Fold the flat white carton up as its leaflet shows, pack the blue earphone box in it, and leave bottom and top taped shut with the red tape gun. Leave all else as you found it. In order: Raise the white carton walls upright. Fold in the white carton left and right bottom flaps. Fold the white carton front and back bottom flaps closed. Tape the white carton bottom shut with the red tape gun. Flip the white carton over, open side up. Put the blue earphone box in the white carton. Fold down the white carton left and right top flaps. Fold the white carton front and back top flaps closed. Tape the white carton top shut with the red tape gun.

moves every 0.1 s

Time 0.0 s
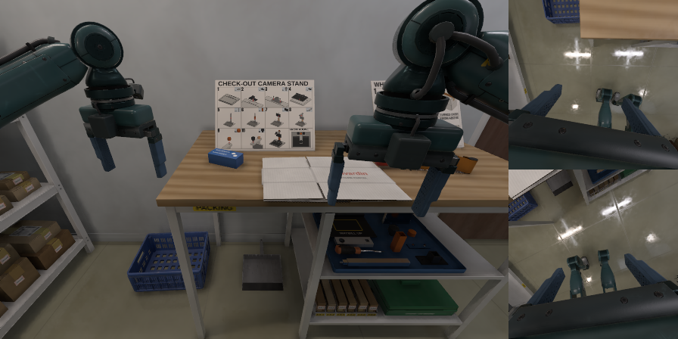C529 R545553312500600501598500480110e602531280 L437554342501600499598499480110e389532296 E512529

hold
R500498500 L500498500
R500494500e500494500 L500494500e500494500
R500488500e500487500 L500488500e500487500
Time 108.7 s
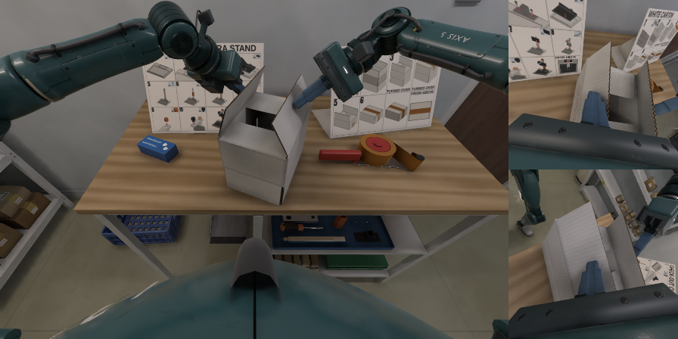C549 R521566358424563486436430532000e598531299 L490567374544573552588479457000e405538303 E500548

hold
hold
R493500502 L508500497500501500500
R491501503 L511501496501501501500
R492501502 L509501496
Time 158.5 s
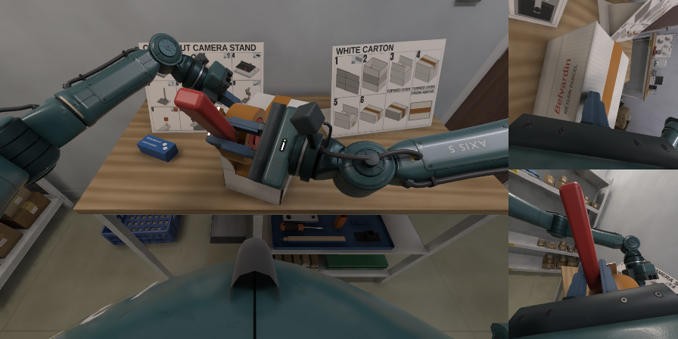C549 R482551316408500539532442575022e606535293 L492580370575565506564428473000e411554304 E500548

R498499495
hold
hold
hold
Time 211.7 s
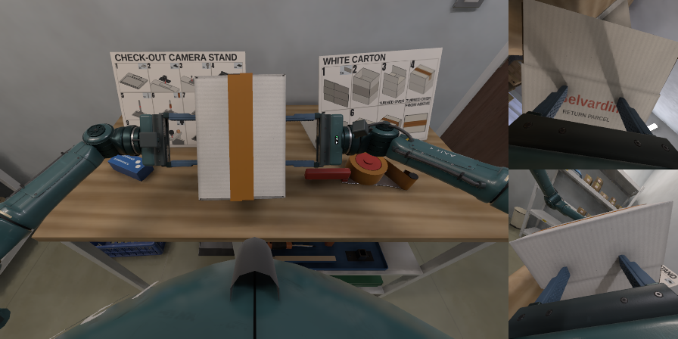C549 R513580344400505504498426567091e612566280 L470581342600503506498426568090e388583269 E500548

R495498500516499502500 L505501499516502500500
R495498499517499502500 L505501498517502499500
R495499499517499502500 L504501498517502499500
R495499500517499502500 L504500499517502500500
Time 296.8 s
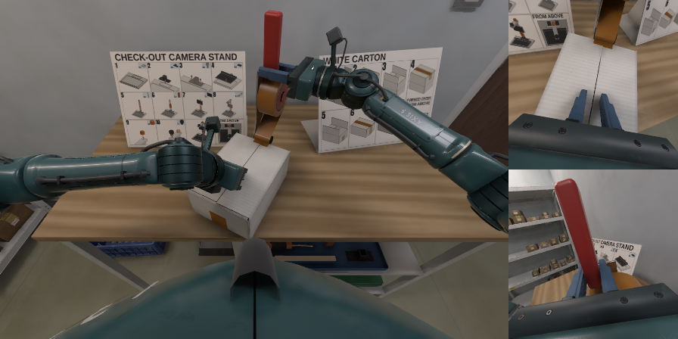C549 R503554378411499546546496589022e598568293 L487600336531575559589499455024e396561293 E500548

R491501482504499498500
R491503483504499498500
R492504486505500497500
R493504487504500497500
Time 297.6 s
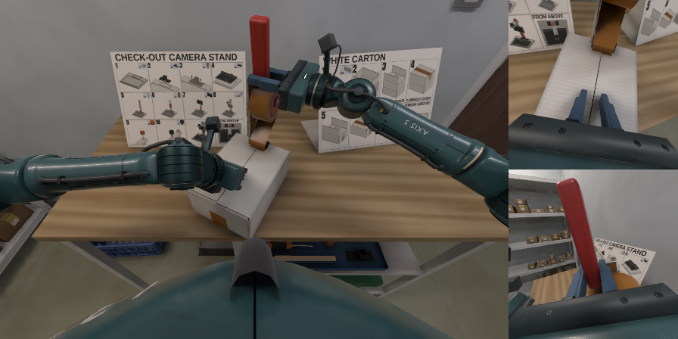C549 R497553367411499545545483588022e601566291 L487600336531575559589499455024e396561293 E500548

hold
hold
R499506498
R496506493501500499500
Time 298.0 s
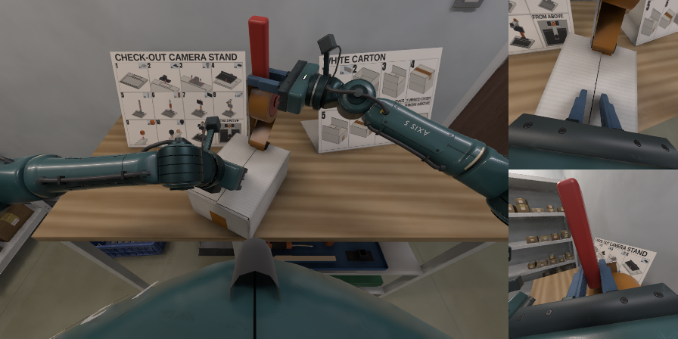C549 R497553366411498545545482588022e602566291 L487600336531575559589499455024e396561293 E500548

R493507487502500498500
R489507482503500497500
R488507479504500497500
R487506478504499497500
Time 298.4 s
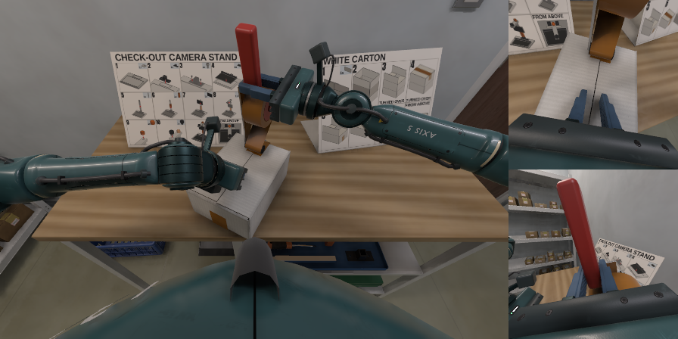C549 R492553357411498545544473586022e605557292 L487600336531574559589499455024e396561293 E500548

R488506478503499497500
R490507480503500497500
R494507486502501498500
R496506491500500498500
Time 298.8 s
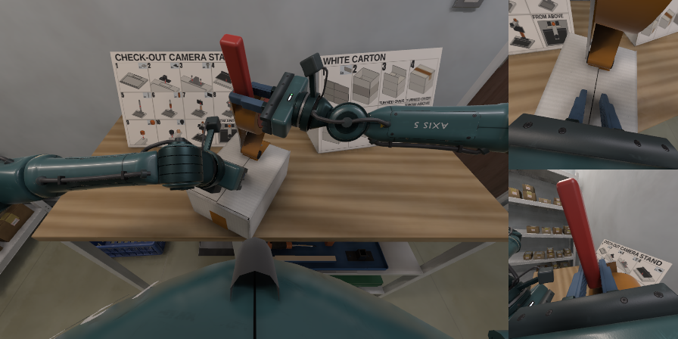C549 R488553349411498545543466584022e605540294 L487600336531574559589499455024e397561293 E500548

R498506496499500499500
hold
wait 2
L500501500
L500499500
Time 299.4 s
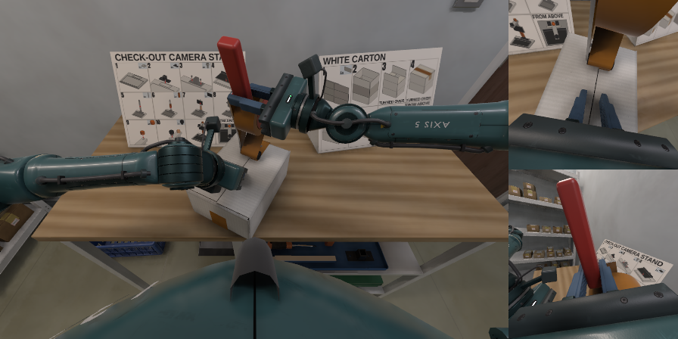C549 R488553348411498545543465583022e605538294 L487600336531575559589499455024e396561293 E500548

L500496500
L500494501
L500496501
hold
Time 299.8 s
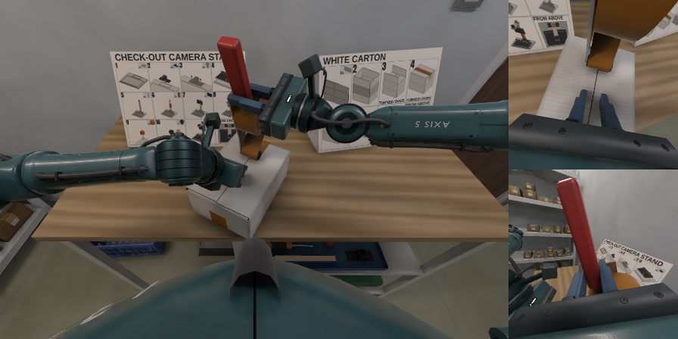C549 R488553348411498545543465583022e605538294 L487598336531575559589499455024e397560294 E500548

hold
L498498501497500498476
L497495502493501495500
L495494503492501494500e489490494
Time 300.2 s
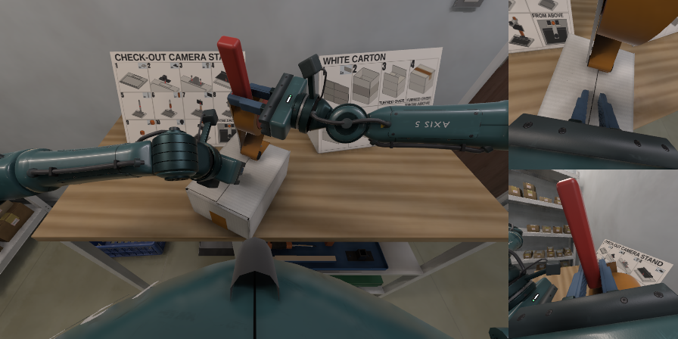C549 R488553348411498545543465583022e605538294 L486597336534577554589494454014e395559293 E500548

L493496505492500494500
L492497506492500494500
L492498506491501493500
L492500506490502492500
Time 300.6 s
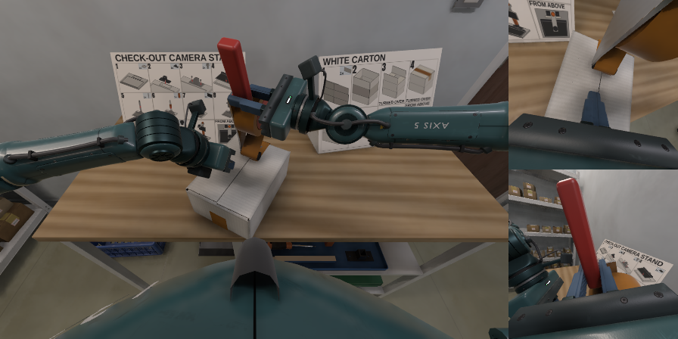C549 R488553348411498545543465583022e605538294 L483596338542580544587479456000e390556289 E500548

L492501506488503491500
L491501507487503490500
L491500508487503489500
L491500509487503489500
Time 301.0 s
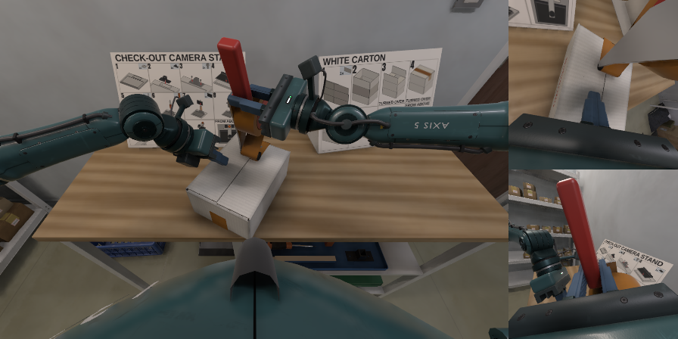C549 R488553348411498545543465583022e605538294 L479597341555579527580458458000e386556286 E500548

L492500508487503490500
L493499506487503490500
L494499505488503490500
L496501504490503492500
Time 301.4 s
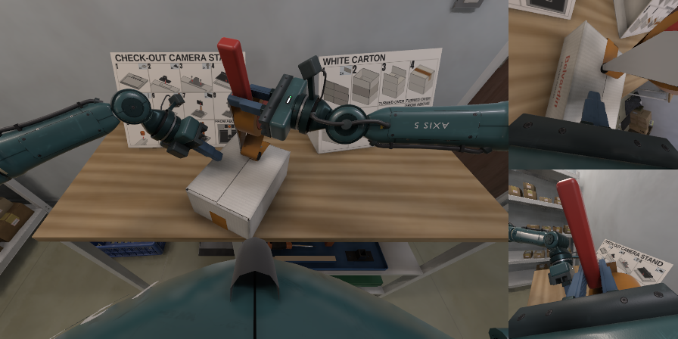C549 R488553348411498545543465583022e605538294 L476596344568573509570439464000e386559285 E500548

L497503503493503494500
L498505503495502495500
L498505502495502495500
hold
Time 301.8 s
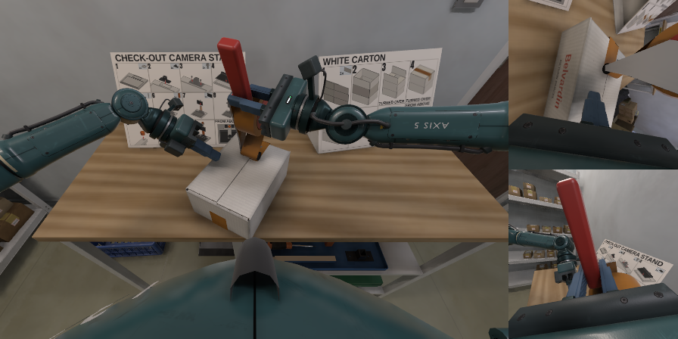C549 R488553348411498545543465583022e605538294 L475598345574568501564431468000e388562285 E500548

L500501501
hold
hold
hold
B499500500
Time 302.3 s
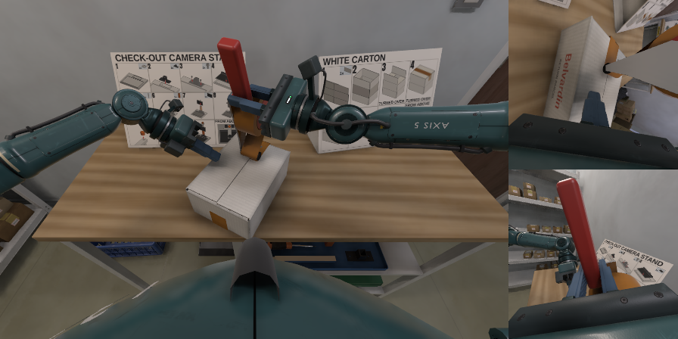C549 R488553348411498545543465583022e605538294 L475598345575566499563429468000e388562286 E500548

R500506502 L500500502
R500506503 L500500502 B498500500
R500505504 L500501503 B498500500
R500505504 L500501504 B497500500
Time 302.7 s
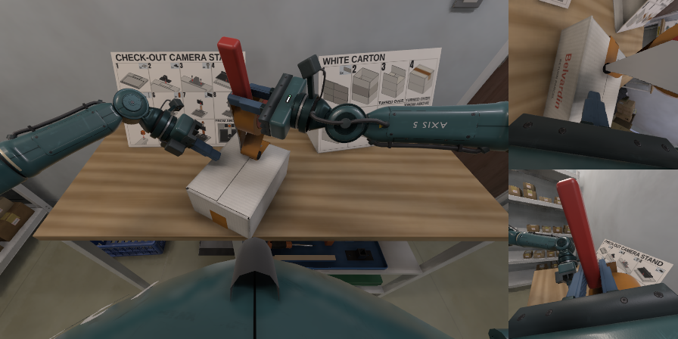C549 R488553349411498545543465584022e605539295 L475598346575566499563429468000e389562286 E500548

R500506504 L500500504 B497500500
R500506505 L500500504 B496500500
R500505506 L500500505 B495500500
R500505507 L500500506 B495500500
